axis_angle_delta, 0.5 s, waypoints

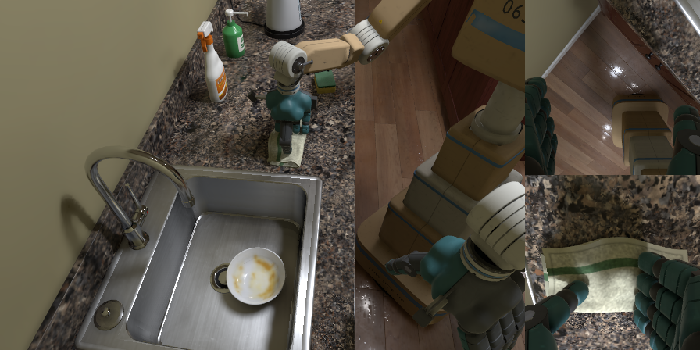R 509 -355 905, -1 -1 -100, -73 -68 1, 62, tips 0 -46 180, 43 43 183, 14 43 183, -14 43 183, -43 43 183. L 652 242 1037, 0 0 -100, 0 -100 0, 156, tips 0 97 180, 43 -93 183, 14 -93 183, -14 -93 183, -43 -93 183. Camera 974 258 1650, -32 -56 -77, -81 58 -8

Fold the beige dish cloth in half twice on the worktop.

right position: 0.0 0.0 -0.3; rotation: -0.50 -0.83 -0.26 0.1; gripper: 6.3; thumb: 0.0 0.0 0.0; index: 0.0 0.0 0.0; middle: 0.0 0.0 0.0; ring: 0.0 0.0 0.0; little: 0.0 0.0 0.0
left position: 0.0 0.0 0.0
